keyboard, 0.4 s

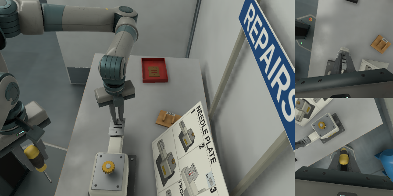R -260 578 285, 0 100 0, -65 0 -76, 29. L -82 745 548, 1 100 1, 92 -1 39, 15. Base. Camera 870, 3 75 66, 100 -4 0

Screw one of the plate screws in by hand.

R> x29 L> d1 q29
